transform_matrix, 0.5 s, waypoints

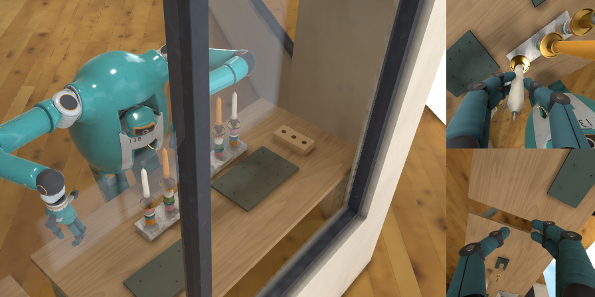R 419 -466 262, 0 0 -100, 87 50 0, 35, tips 0 -27 146, 12 25 146, -12 25 147. L 351 31 262, 0 0 -100, -53 -85 0, 10, tips 0 12 146, 12 -16 147, -12 -14 146. Base. Camera 1395 -740 1432, -55 50 -67, 67 74 1
right matrix: -0.500 0.866 0.000 0.419 0.866 0.500 -0.001 -0.466 -0.001 -0.001 -1.000 0.262; gripper: 0.035; thumb: 0.000 -0.027 0.146; index: 0.012 0.025 0.146; middle: -0.012 0.025 0.147
left matrix: 0.848 -0.530 0.003 0.351 -0.530 -0.848 0.000 0.031 0.002 -0.002 -1.000 0.262; gripper: 0.010; thumb: 0.000 0.012 0.146; index: 0.012 -0.016 0.147; middle: -0.012 -0.014 0.146
base: 0.000 0.000 0.000

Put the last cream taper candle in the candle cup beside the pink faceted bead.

right index: 0.012 0.026 0.146; middle: -0.012 0.026 0.147
left matrix: 0.848 -0.530 0.003 0.351 -0.530 -0.848 0.001 0.031 0.002 -0.002 -1.000 0.254; gripper: 0.000; thumb: 0.000 0.004 0.143; index: 0.012 -0.009 0.144; middle: -0.012 -0.009 0.144
